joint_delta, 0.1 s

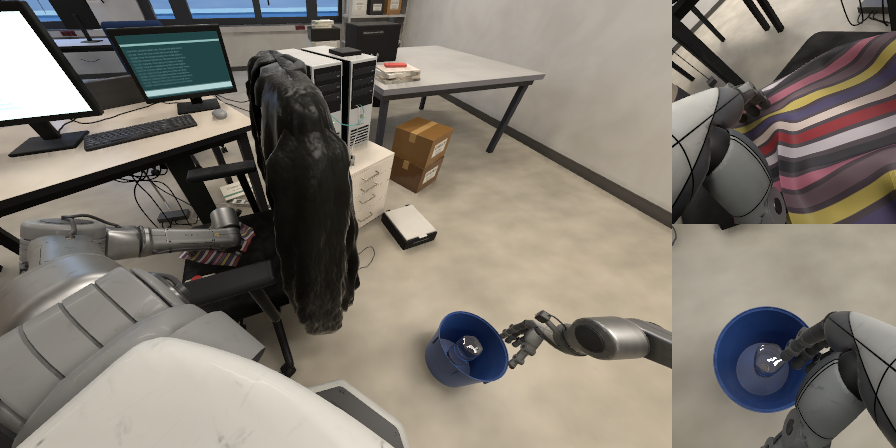R joints 63 62 -100 84 -90 35 -133, 540 -272 477, -44 27 -86, 88 -7 -47, 91, tips 10 -3 134, 25 105 136, 7 105 136, -11 105 132. L joints -5 75 -35 96 41 -81 144, 330 717 462, 1 -1 -100, 46 -89 1, 104, tips 6 39 115, 25 -141 113, 7 -141 113, -12 -142 110. Torso joints 478. Camera 121 42 1179, 59 37 -72, 53 -85 0

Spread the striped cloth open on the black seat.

R500500500500500501500501t500500500i500500500m500500500r500500500 L529473507473529451533500t500498501i500500500m498505503r500500500
